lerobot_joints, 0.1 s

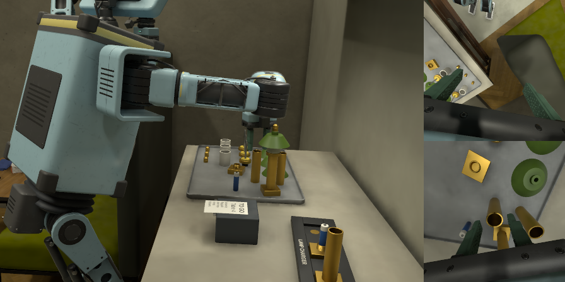R joints 102 39 -89 92 -95 87 -20, 522 -208 956, 0 0 -100, 96 -29 0, 47. L joints 3 139 37 119 138 -79 47, 353 249 1213, 0 0 -100, 0 100 0, 110. Torso joints 471. Base. Camera -516 -1195 1382, 62 73 -28, 77 -64 4
{"right_j1.pos": 101.6, "right_j2.pos": 38.8, "right_j3.pos": -89.0, "right_j4.pos": 92.2, "right_j5.pos": -94.9, "right_j6.pos": 87.4, "right_j7.pos": -19.8, "right_grip.pos": 43, "left_j1.pos": 3.3, "left_j2.pos": 138.9, "left_j3.pos": 36.9, "left_j4.pos": 118.8, "left_j5.pos": 137.7, "left_j6.pos": -78.8, "left_j7.pos": 46.6, "left_grip.pos": 100, "t1.pos": 471.1, "forward.pos": 0.0, "left.pos": 0.0, "turn_left.pos": 0.0}

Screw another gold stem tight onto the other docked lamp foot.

{"right_j1.pos": 101.1, "right_j2.pos": 38.8, "right_j3.pos": -89.2, "right_j4.pos": 92.1, "right_j5.pos": -95.4, "right_j6.pos": 86.8, "right_j7.pos": -19.8, "right_grip.pos": 43, "left_j1.pos": 3.2, "left_j2.pos": 138.9, "left_j3.pos": 36.9, "left_j4.pos": 118.8, "left_j5.pos": 137.7, "left_j6.pos": -78.8, "left_j7.pos": 46.6, "left_grip.pos": 100, "t1.pos": 471.1, "forward.pos": 0.0, "left.pos": 0.2, "turn_left.pos": 0.0}
